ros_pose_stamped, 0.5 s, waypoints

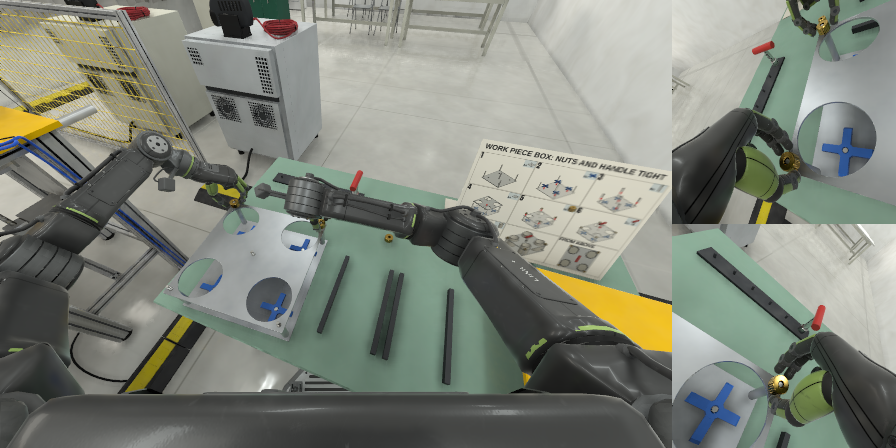R 485 44 108, -1 1 -100, 96 -28 -1, 28, tips 14 25 124, 24 68 125, 6 68 126, -10 41 64, -22 39 59. L 564 306 108, 1 -1 -100, -39 92 -1, 27, tips 16 -26 124, 23 -67 125, 6 -69 126, -9 -40 63, -21 -39 58. Base. Head 0 52. Camera 99 2 591, 62 0 -79, 0 -100 0
right_pose: {position: {x: 0.4854, y: 0.0440, z: 0.1084}, orientation: {x: -0.801, y: -0.598, z: -0.001, w: 0.007}}
right_gripper: {position: 0.0278}
right_thumb: {thumb_x: 0.0144, thumb_y: 0.0253, thumb_z: 0.1242}
right_index: {index_x: 0.0242, index_y: 0.0680, index_z: 0.1254}
right_middle: {middle_x: 0.0059, middle_y: 0.0684, middle_z: 0.1255}
right_ring: {ring_x: -0.0097, ring_y: 0.0405, ring_z: 0.0643}
right_little: {little_x: -0.0215, little_y: 0.0388, little_z: 0.0587}
left_pose: {position: {x: 0.5638, y: 0.3059, z: 0.1082}, orientation: {x: -0.200, y: 0.980, z: -0.006, w: 0.004}}
left_gripper: {position: 0.0271}
left_thumb: {thumb_x: 0.0159, thumb_y: -0.0260, thumb_z: 0.1242}
left_index: {index_x: 0.0232, index_y: -0.0675, index_z: 0.1251}
left_middle: {middle_x: 0.0058, middle_y: -0.0687, middle_z: 0.1257}
left_ring: {ring_x: -0.0094, ring_y: -0.0399, ring_z: 0.0631}
left_little: {little_x: -0.0214, little_y: -0.0395, little_z: 0.0576}
base: {forward: 0.0000, left: 0.0000, turn_left: 0.000}
head: {pan: -0.001, tilt: 0.902}

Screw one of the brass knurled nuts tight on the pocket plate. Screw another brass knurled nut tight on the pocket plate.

right_pose: {position: {x: 0.4856, y: 0.0442, z: 0.1071}, orientation: {x: -0.701, y: -0.713, z: 0.001, w: 0.007}}
right_gripper: {position: 0.0277}
right_thumb: {thumb_x: 0.0146, thumb_y: 0.0250, thumb_z: 0.1243}
right_index: {index_x: 0.0242, index_y: 0.0676, index_z: 0.1254}
right_middle: {middle_x: 0.0059, middle_y: 0.0685, middle_z: 0.1255}
right_ring: {ring_x: -0.0099, ring_y: 0.0406, ring_z: 0.0660}
right_little: {little_x: -0.0213, little_y: 0.0389, little_z: 0.0592}
left_pose: {position: {x: 0.5632, y: 0.3068, z: 0.1073}, orientation: {x: -0.326, y: 0.945, z: -0.006, w: 0.004}}
left_gripper: {position: 0.0280}
left_thumb: {thumb_x: 0.0155, thumb_y: -0.0256, thumb_z: 0.1242}
left_index: {index_x: 0.0232, index_y: -0.0679, index_z: 0.1251}
left_middle: {middle_x: 0.0058, middle_y: -0.0687, middle_z: 0.1256}
left_ring: {ring_x: -0.0095, ring_y: -0.0399, ring_z: 0.0663}
left_little: {little_x: -0.0206, little_y: -0.0388, little_z: 0.0590}
